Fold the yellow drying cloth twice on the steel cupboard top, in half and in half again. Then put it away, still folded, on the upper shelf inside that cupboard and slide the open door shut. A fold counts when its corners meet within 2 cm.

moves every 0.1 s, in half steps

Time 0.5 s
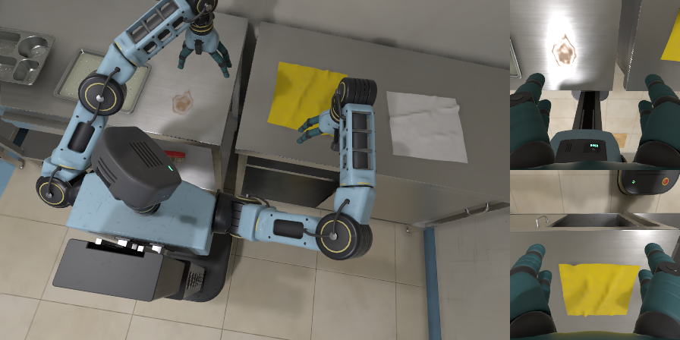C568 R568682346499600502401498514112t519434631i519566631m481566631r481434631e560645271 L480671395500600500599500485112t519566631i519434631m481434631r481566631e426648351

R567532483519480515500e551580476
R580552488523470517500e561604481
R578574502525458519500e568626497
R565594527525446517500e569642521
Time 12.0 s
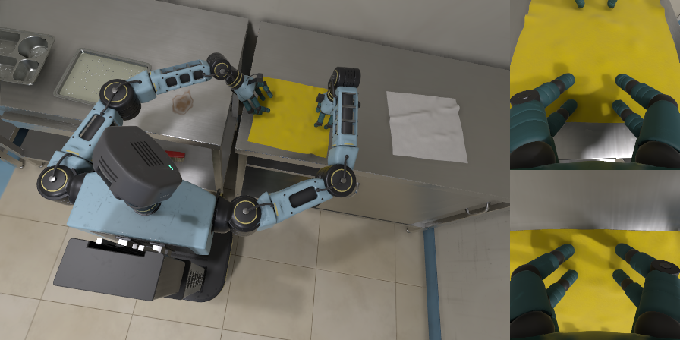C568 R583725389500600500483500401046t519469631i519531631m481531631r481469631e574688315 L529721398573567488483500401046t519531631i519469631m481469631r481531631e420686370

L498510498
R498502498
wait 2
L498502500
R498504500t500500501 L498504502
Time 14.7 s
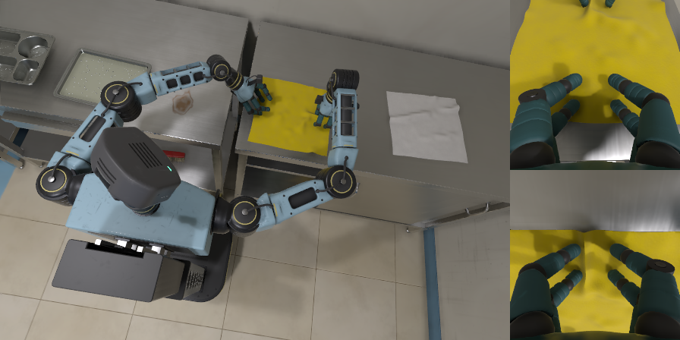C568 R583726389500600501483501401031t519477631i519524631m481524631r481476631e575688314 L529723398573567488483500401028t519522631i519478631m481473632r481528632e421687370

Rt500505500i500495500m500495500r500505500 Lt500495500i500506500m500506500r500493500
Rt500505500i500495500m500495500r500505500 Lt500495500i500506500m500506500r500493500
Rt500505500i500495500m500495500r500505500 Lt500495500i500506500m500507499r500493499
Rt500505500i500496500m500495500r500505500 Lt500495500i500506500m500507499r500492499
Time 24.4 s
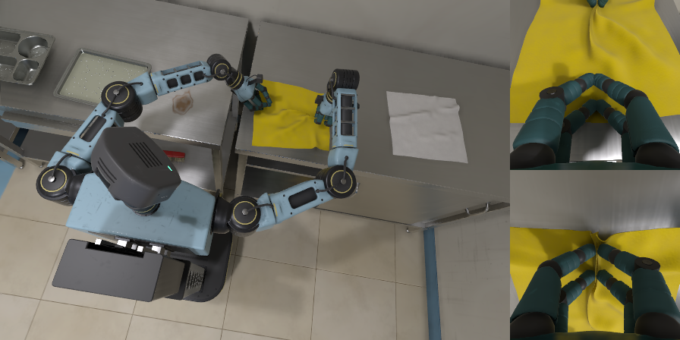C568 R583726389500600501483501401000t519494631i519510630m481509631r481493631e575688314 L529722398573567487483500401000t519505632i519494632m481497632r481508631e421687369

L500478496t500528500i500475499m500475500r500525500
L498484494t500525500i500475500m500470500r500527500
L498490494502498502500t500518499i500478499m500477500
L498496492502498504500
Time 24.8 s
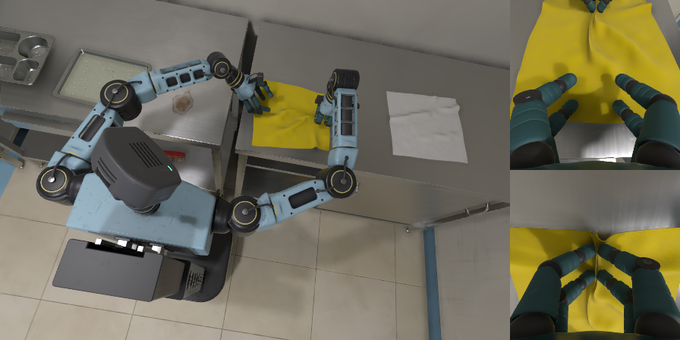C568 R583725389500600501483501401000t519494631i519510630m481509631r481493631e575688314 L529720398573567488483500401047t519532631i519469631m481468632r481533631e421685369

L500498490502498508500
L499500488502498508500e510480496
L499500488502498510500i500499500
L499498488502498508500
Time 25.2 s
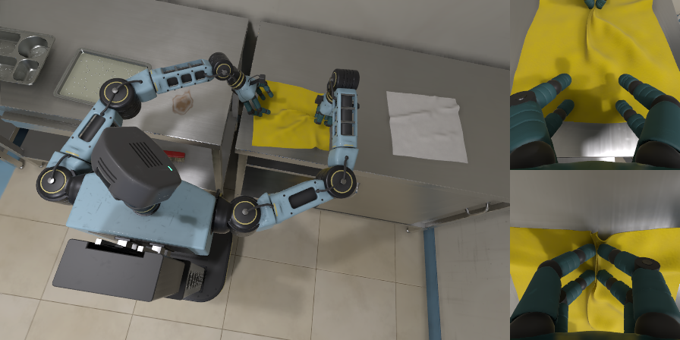C568 R583725389500600501483501401000t519494631i519510630m481509631r481493631e575688314 L530720396570571489484501401054t519535631i519465631m481465631r481535631e422683369

L497498488502498510500
L497498488
L498500490500500508500
L500500492
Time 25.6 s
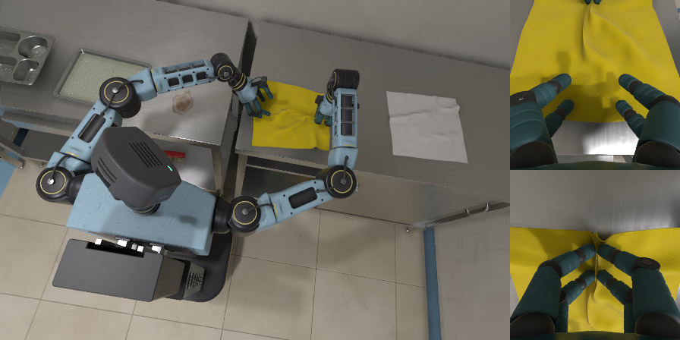C568 R583725389500600501483501401000t519494631i519510630m481509631r481493631e575688314 L529720395567574490485501401054t519535631i519465631m481465631r481535631e422680368

L500502496
hold
L498504498
L498508498
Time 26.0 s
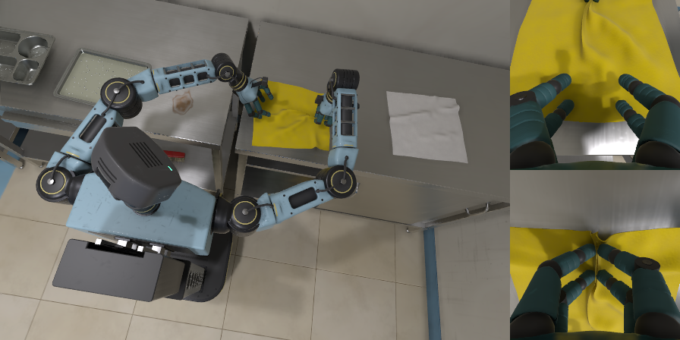C568 R583725389500600501483501401000t519494631i519510630m481509631r481493631e575688314 L530720395566574490485501401054t519535631i519465631m481465631r481535631e423680368

L498510498
L498512498
L498512498
L498512498
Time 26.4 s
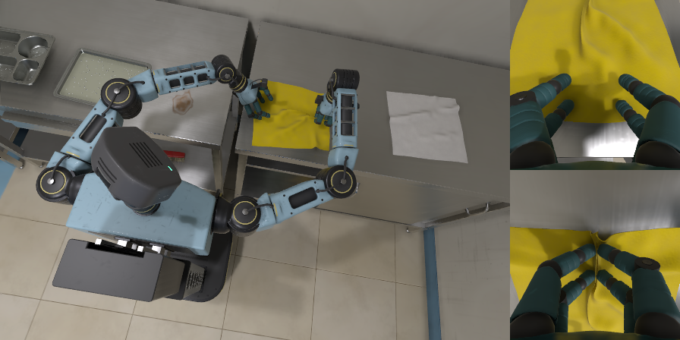C568 R583725389500600501483501401000t519494631i519510630m481509631r481493631e575688314 L529722395566574490485501401054t519535631i519465631m481465631r481535631e423681368

L498510498
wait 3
L498504500
L498506500
hold
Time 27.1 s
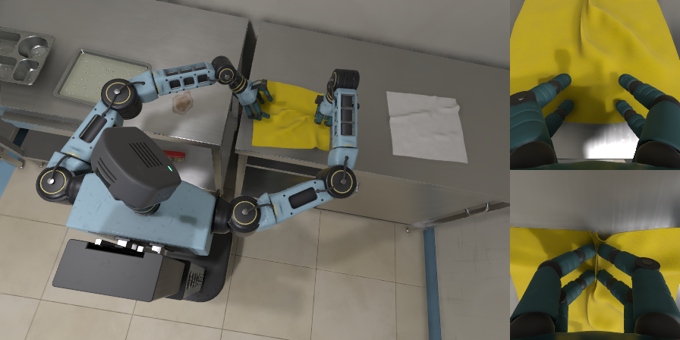C568 R583725389500600501483501401000t519494631i519510630m481509631r481493631e575688314 L529723395566574490485500401054t519535631i519465631m481465631r481535631e423682368

Lr500500501
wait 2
L500506500502500500500
Lt500495500i500505500m500505500r500495500
hold
Lt500495500i500505500m500505500
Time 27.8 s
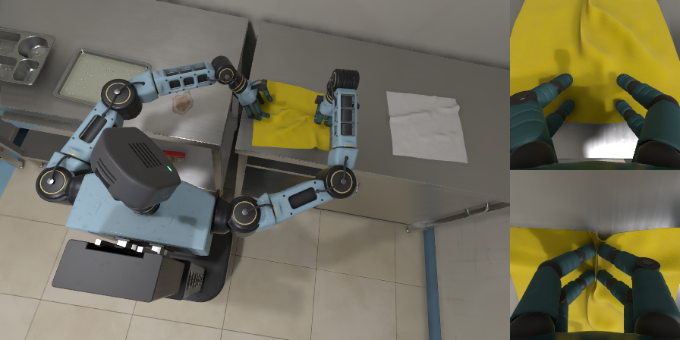C568 R583725389500600501483501401000t519494631i519510630m481509631r481493631e575688314 L529723395566574490485500401048t519531631i519468631m481467631r481535631e423682368

L500506500500500500500t500495500i500505500m500505500
Lt500496500i500505500m500505500
Lm500505500r500499500
Lm500505500
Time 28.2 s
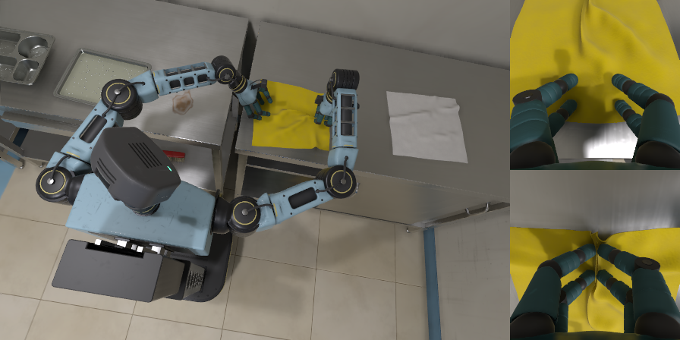C568 R583725389500600501483501401000t519494631i519510630m481509631r481493631e575688314 L529723395566574490485500401037t519526631i519473631m481469631r481534631e423682368

Li500501500m500501500r500499500
Lt500496499i500506499m500507499r500492499
Lt500491498i500513497m500515497r500484498
Lt500487496i500520494m500522494r500477495
Lt500489497i500516495m500518495r500481496
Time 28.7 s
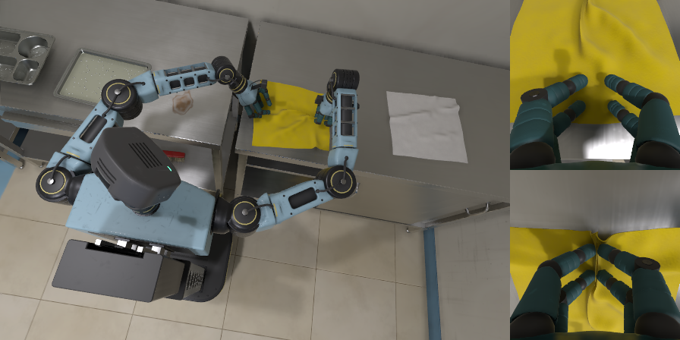C568 R583726389500600501483501401000t519494631i519510630m481509631r481493631e575688314 L529723394566574490485500401013t519516628i519487628m481484628r481520629e423682368

Lt500508502i500490502m500494502r500501501
Lr500510504
L498502500m500487504r500513505
Lm500489503r500512504
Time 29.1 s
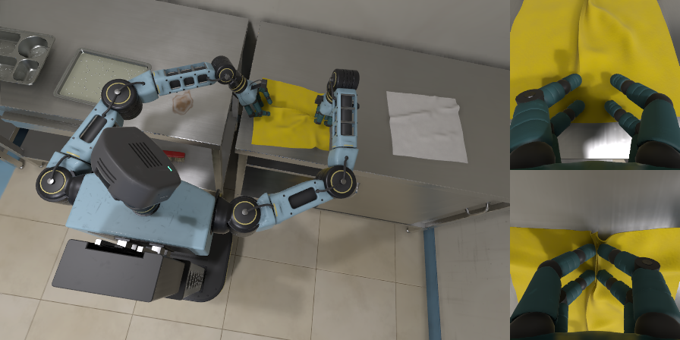C568 R583725389500600501483501401000t519494631i519510630m481509631r481493631e575688314 L529723395566574490485500401033t519525631i519476630m481478630r481521630e423682368

Li500497501m500491502r500512503
Lm500492501r500512502
Lr500512502
Lt500499500i500501500m500497501r500507502
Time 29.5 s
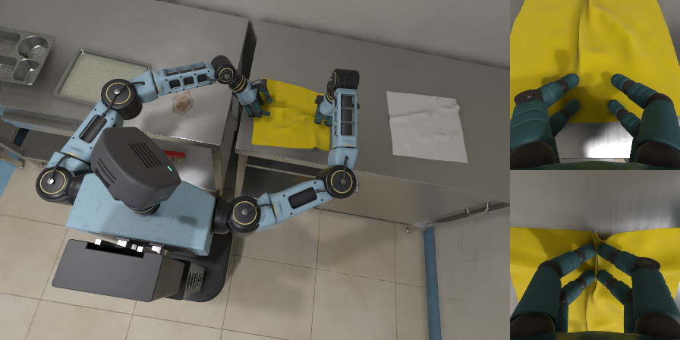C568 R583725389500600501483501401000t519494631i519510630m481509631r481493631e575688314 L529723395566574490485500401036t519526631i519474631m481472631r481524631e423682368

Lt500495500i500505500m500509500r500497501
L500506498m500511500r500496500
Lt500495500i500505500m500508500r500495500
Lt500495500i500505500m500506500r500494500
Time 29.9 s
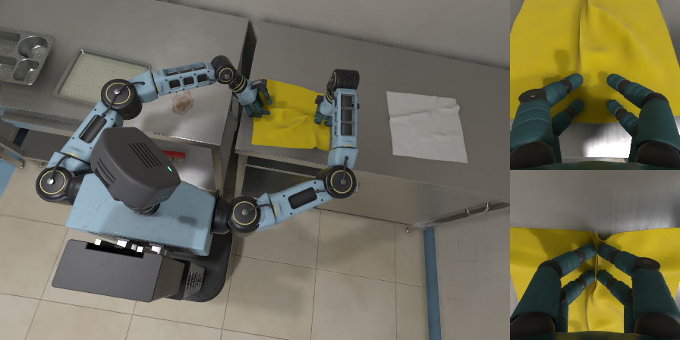C568 R583725389500600501483501401000t519494631i519510630m481509631r481493631e575688314 L529723395566574490485500401025t519521631i519479631m481479632r481523631e423682368

Li500505500m500504500
Lt500497499i500505499m500507498r500494498
Lt500492497i500512496m500515495r500485495
Lt500488496i500518493m500521492r500479492
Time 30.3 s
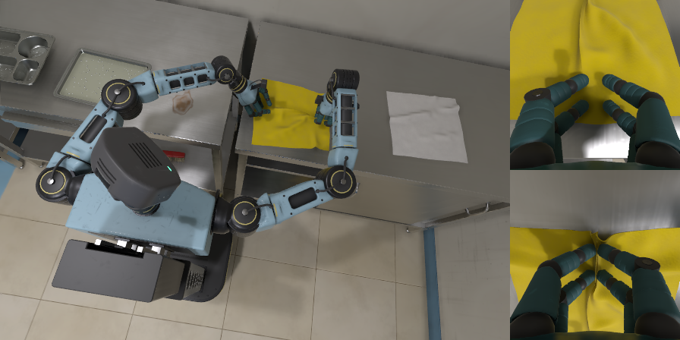C568 R583726389500600501483501401000t519494631i519510630m481509631r481493631e575688314 L529723395566574490485500401010t519514629i519488629m481488629r481515629e423682368

Lt500492497i500513494m500515494r500484494
Lt500506502i500492503m500491503r500506503
hold
Lt500507503m500489504r500510504
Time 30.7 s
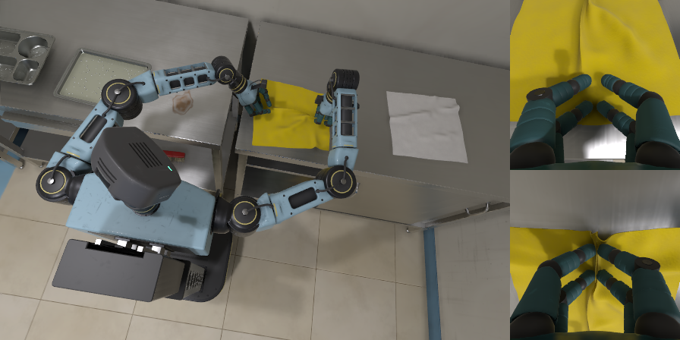C568 R583725389500600501483501401000t519494631i519510630m481509631r481493631e575688314 L529723395566574490485500401013t519516630i519486630m481488629r481511629e423682368

Lm500491503r500509503
Lm500492503r500509503
Lm500492503r500509503
L500504498m500492503
Lr500508503
Lm500493502
hold
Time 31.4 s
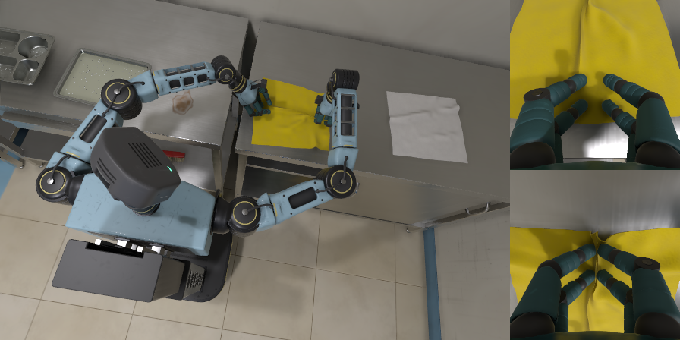C568 R583725389500600501483501401000t519494631i519510630m481509631r481493631e575688314 L529723395566574490485500401018t519517631i519483631m481482631r481517631e423682368

hold
L500496498t500505500i500495500m500490501r500511501
L500484498t500517500i500483500m500476500r500526500
L500474498t500520500i500480500m500469498r500533498
L500468498m500482498r500520498
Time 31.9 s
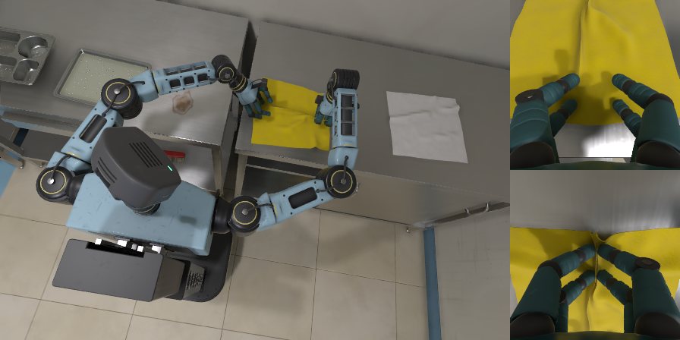C568 R583726389500600501483501401000t519494631i519510630m481509631r481493631e575688314 L529722395566574490485500401044t519531631i519471631m481464632r481537632e423681368

L506474500500498496500i500491500m500496499r500503499
L514482499500496494500m500505500r500494500
L524490501500492490500
L532496501499490488500
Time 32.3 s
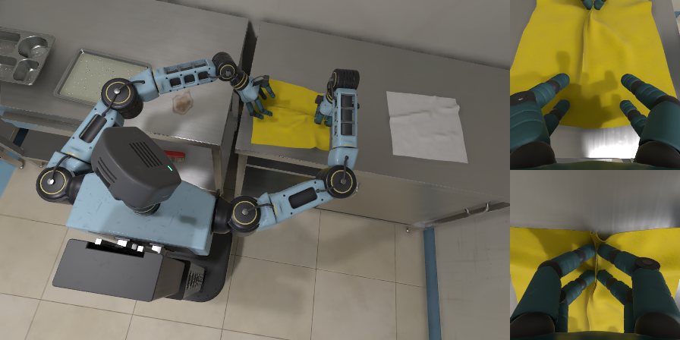C568 R583725389500600501483501401000t519494631i519510630m481509631r481493631e575688314 L531718395568573491486500401059t519538631i519463631m481460631r481540631e424680367

L536496500499490484500
L538496500499490484500
L538496498499490484500
L536498500499490484500
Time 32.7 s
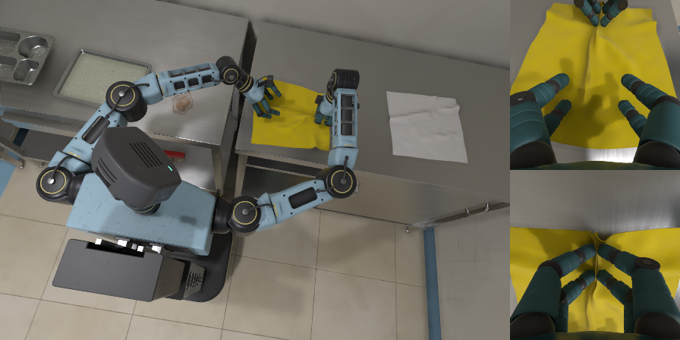C568 R583725389500600501483501401000t519494631i519510630m481509631r481493631e575688314 L538718395574567494492500400059t519538631i519462631m481461631r481539631e427682366

L530498501499492486500
L524498501499494488500
L514502499500496492500
L508508498
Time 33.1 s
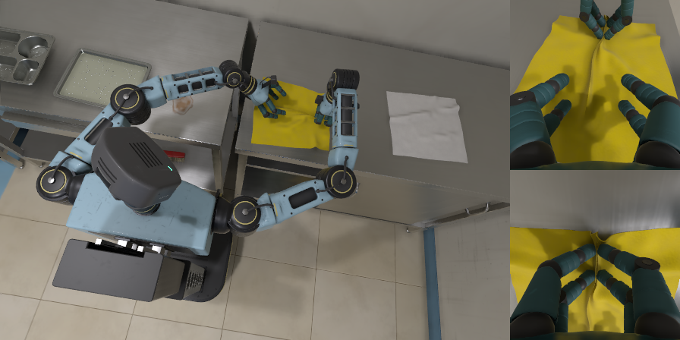C568 R583725389500600501483501401000t519494631i519510630m481509631r481493631e575688314 L542717395578562497495500400059t519538631i519462631m481461631r481539631e429684365

L502514498
L500518498
L498520500
L498520500
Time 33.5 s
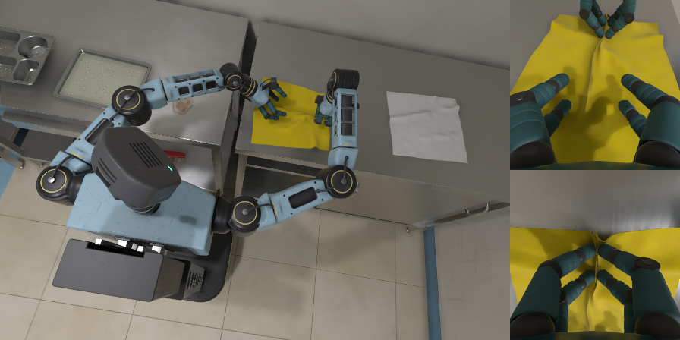C568 R583725389500600501483501401000t519494631i519510630m481509631r481493631e575688314 L543720395579561497496500400059t519538631i519462631m481461631r481539631e429685365

L498518498
L498514498
L498512498
L498508498
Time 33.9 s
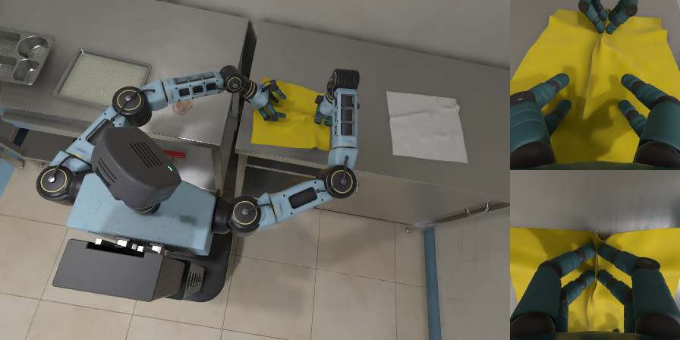C568 R583725389500600501483501401000t519494631i519510630m481509631r481493631e575688314 L543722395579561497496500400059t519538631i519462631m481461631r481539631e429687365

hold
L498502498
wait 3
L498502500498500500500
Lm500501500r500499501
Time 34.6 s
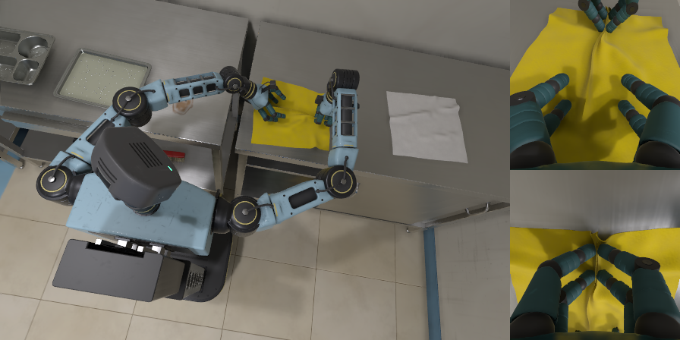C568 R583725389500600501483501401000t519494631i519510630m481509631r481493631e575688314 L543723395579561497496500400059t519538631i519462631m481461631r481538631e429687365

hold
L498504498
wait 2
Lt500494500i500506500m500507501r500494500
Lt500488500i500512500m500512500r500488500
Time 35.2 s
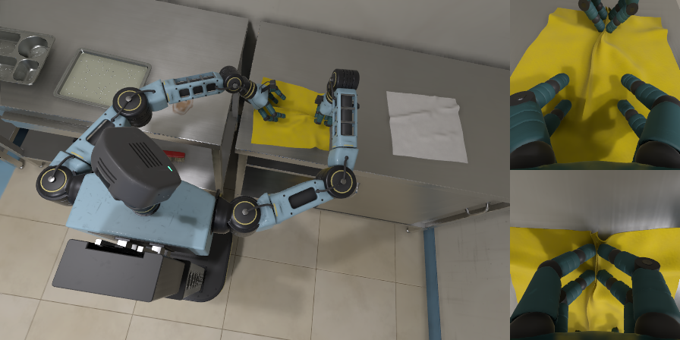C568 R583725389500600501483501401000t519494631i519510630m481509631r481493631e575688314 L543723395579561496496499400058t519537631i519463631m481461631r481538632e429687365

Lt500488500i500512500
L500504498t500495500i500507500m500512500r500488500
Lt500495500i500506500m500505500r500494500
Lm500505500r500494499
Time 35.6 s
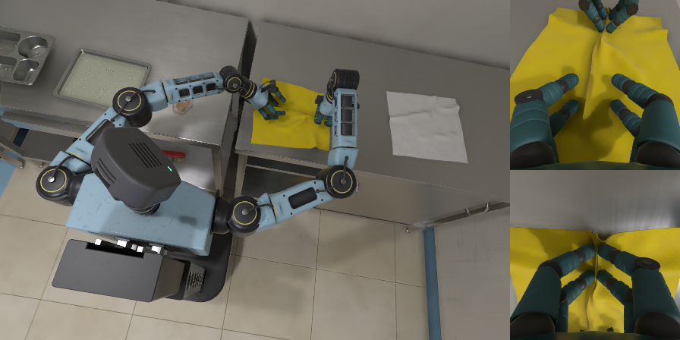C568 R583725389500600501483501401000t519494631i519510630m481509631r481493631e575688314 L542723395579561497496499400036t519526631i519474631m481471631r481527632e429687365

Lt500499500i500501500m500503500r500497499
Lt500496499i500506498m500508498r500491498
Lt500493498i500512497m500513497r500487497
Lt500491497i500514496m500515496r500486496
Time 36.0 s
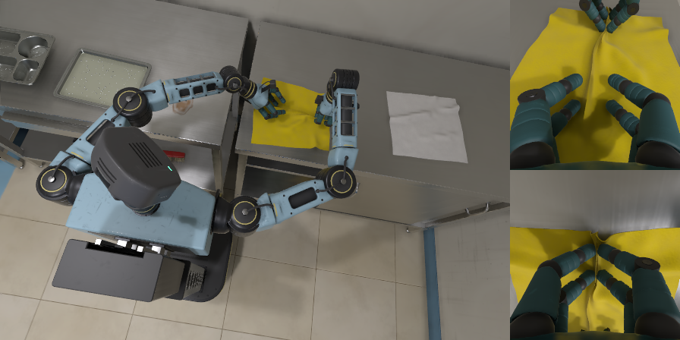C568 R583725389500600501483501401000t519494631i519510630m481509631r481493631e575688314 L543723396579561497496500400025t519521630i519480630m481476630r481520630e429687365

Lt500502501i500497501m500501501r500503501
L498502498500500500500i500492502r500508502
Lm500493503
Lm500493503r500507502
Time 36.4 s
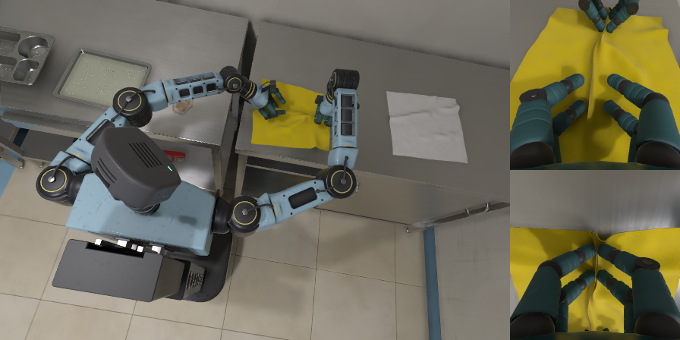C568 R583725389500600501483501401000t519494631i519510630m481509631r481493631e575688314 L543723395579561497496500400027t519522631i519479631m481480630r481520630e429687365

Lr500506501
Lm500494502r500505501
Lm500493501r500504501
hold
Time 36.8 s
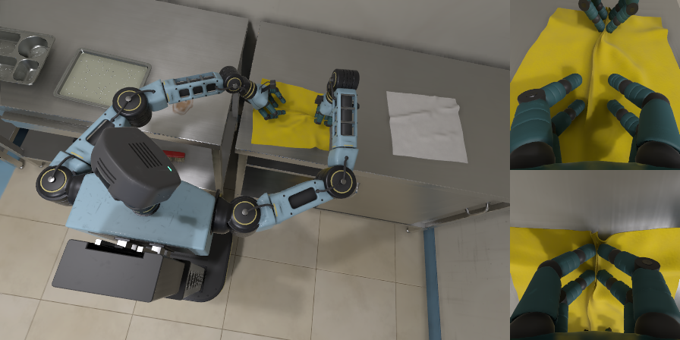C568 R583725389500600501483501401000t519494631i519510630m481509631r481493631e575688314 L542723395579561497496500400029t519523631i519477631m481479631r481524631e429687365

hold
Lm500494501
L500502498500500498500
L498500498500500492500r500501500
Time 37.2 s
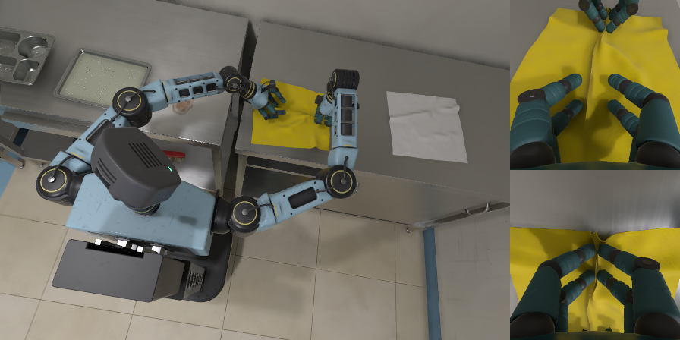C568 R583725389500600501483501401000t519494631i519510630m481509631r481493631e575688314 L543723395579561497496500400029t519523631i519477631m481475631r481524631e429687365

L496498498499500482500m500496501
L494498498499500472500
L490498500498500466500m500499500r500499500
L488500501498500460500m500501500r500498500
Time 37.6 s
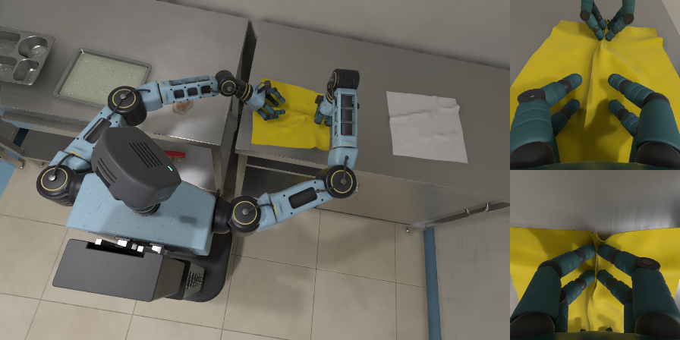C568 R583725389500600501483501401000t519494631i519510630m481509631r481493631e575688314 L542722395587549497496500400029t519523631i519477631m481473632r481525631e424691368

L490502498498500464500m500503499
L492506500m500504499
L496506500
L498504498
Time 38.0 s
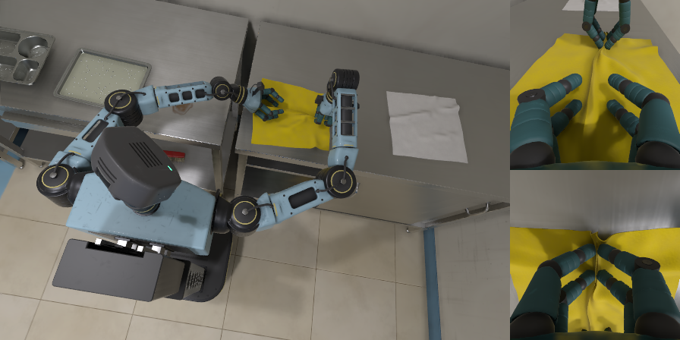C568 R583725389500600501483501401000t519494631i519510630m481509631r481493631e575688314 L541723395592538496496500400029t519523631i519477631m481476631r481523631e419698370

Lm500502500
hold
hold
Lt500494500i500505500m500505500r500494500
L498504498m500505500
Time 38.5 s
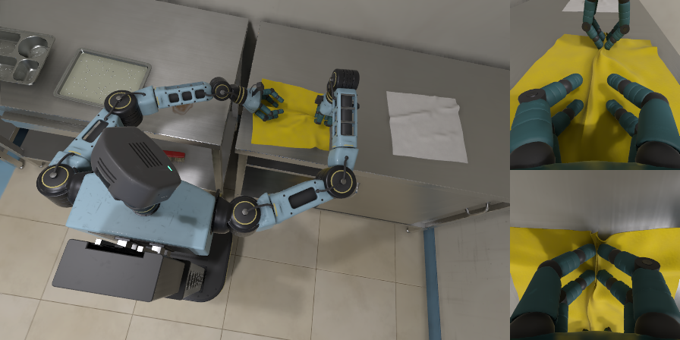C568 R583725389500600501483501401000t519494631i519510630m481509631r481493631e575688314 L541723395593537496496500400025t519520631i519479631m481478631r481521631e419699370

Lt500494500i500505500m500505500
L498504500t500494500i500505500m500505500r500494500
Lt500494500i500505500m500505500r500494500
Lt500494500i500505500m500505500r500494500
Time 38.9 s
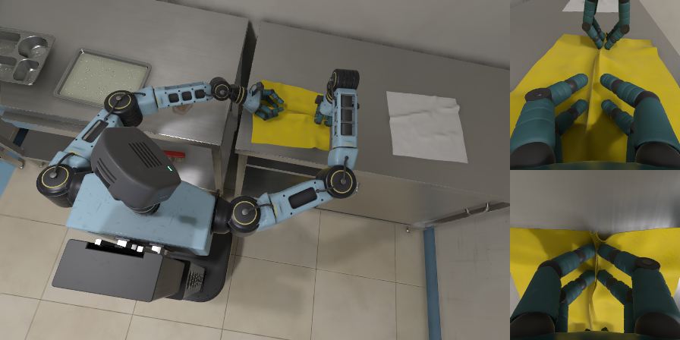C568 R583725389500600501483501401000t519494631i519510630m481509631r481493631e575688314 L541723395593537496496500400011t519512631i519485631m481483631r481515632e419699370

Lt500494500i500505500m500506500r500494500
Lt500494500i500505500m500506500r500494500
Lt500494500i500505500m500506500r500494500
Lt500494499i500505500m500506499r500493499
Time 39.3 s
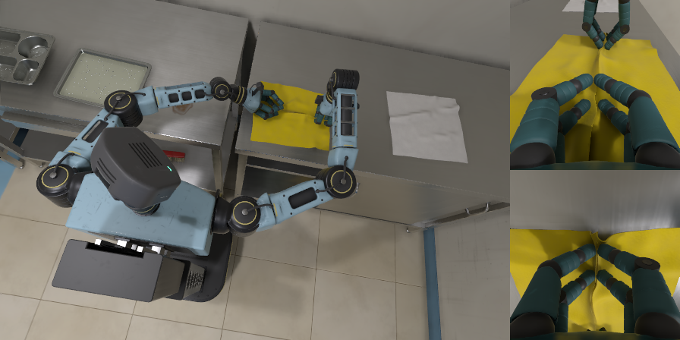C568 R583725389500600501483501401000t519494631i519510630m481509631r481493631e575688314 L541723395593537496496500400000t519505631i519490631m481487632r481511632e419699370

Lt500494500i500505500m500507499r500492499
Li500505500m500507499r500492499
Li500507499m500507499r500493499
Li500508499m500507499r500495499
Li500509499m500503499r500498499
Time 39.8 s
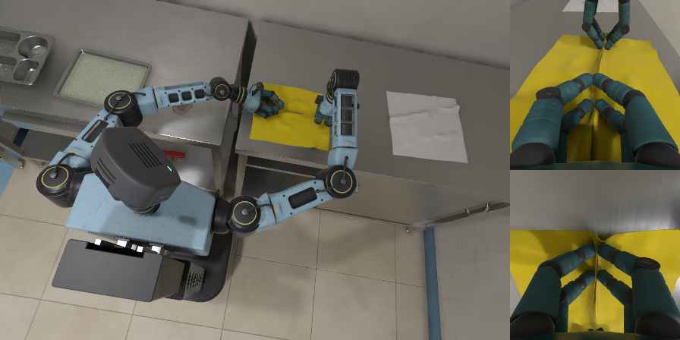C568 R583725389500600501483501401000t519494631i519510630m481509631r481493631e575688314 L541723395593537496496500400000t519504633i519491633m481490633r481507633e419699370

Lt500493497i500509496m500509496r500491496
Lt500486492i500519489m500519490r500481490
Lt500479488i500529481m500529483r500471483
Lt500477486i500533478m500533479r500467479
Lt500478486
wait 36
Le502514496
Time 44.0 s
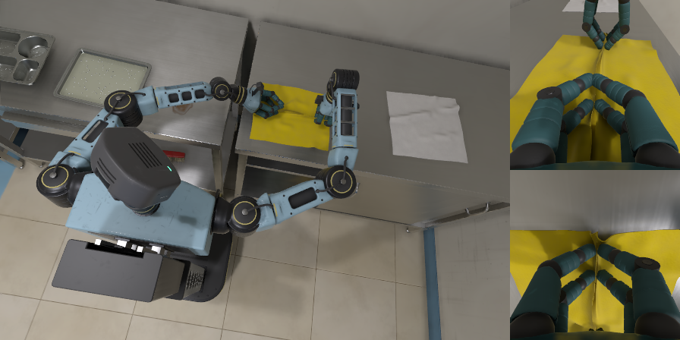C568 R583725389500600501483501401000t519494631i519510630m481509631r481493631e575688314 L541723395593537496496500400000t519502632i519492633m481491632r481506632e419699370

Le504528494
Le506542490
L500504498500500500500e509552486
R500500500 L500500500e509548484
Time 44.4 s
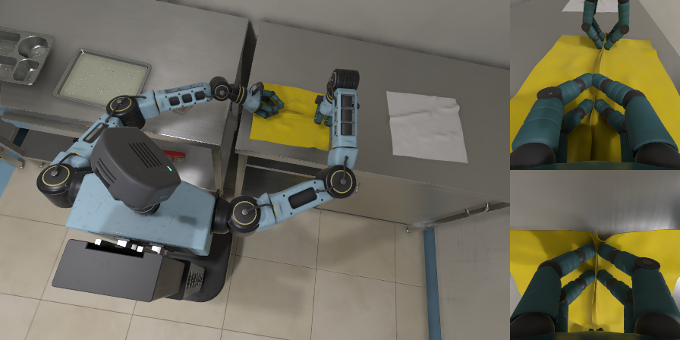C568 R583725389500600501483501401000t519494631i519510630m481509631r481493631e575688314 L541723395593537496496500400000t519502632i519492633m481491632r481506632e419703369

R500492498 L500492500e507530488
R500478498502500500500 L498474500
R498458496508500498500 L498452498
R496432492516500497500 L496424494
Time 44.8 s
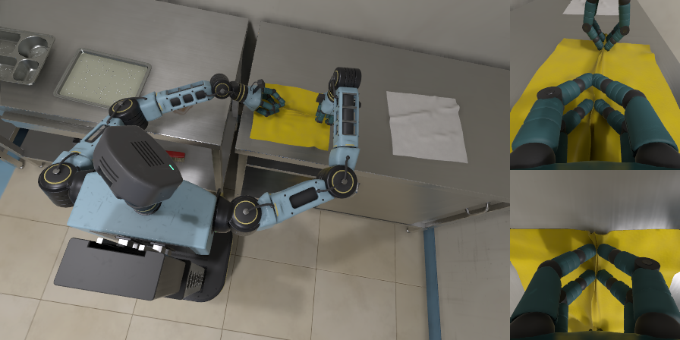C568 R583722389500600503483503402000t519494631i519510630m481509631r481493631e575687314 L542719396593537496496499400000t519502632i519492633m481491632r481506632e420706368

R495408488530500495500 L494400492
R495390482542500494500 L493384486
R493380470552500494500 L493376476
R490380450554500493500 L490378456
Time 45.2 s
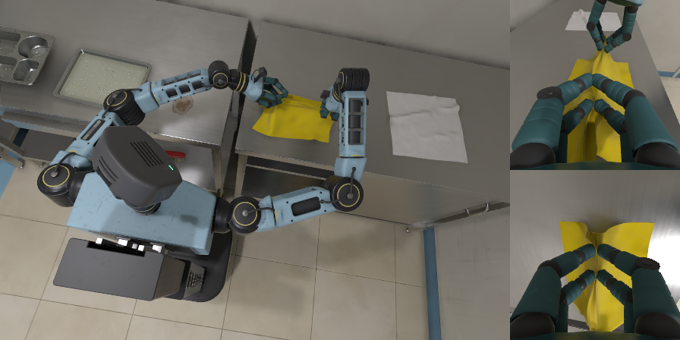C568 R582706387504597524483525405000t519494631i519510630m481509631r481493631e577685306 L541701394593538496496500400000t519502632i519492633m481491632r481506632e419697370

R482392425550500494500 L483390431
R477412403542500494500 L478412407
R473438383532500497500 L473438389
R470462373524500497500 L470460375
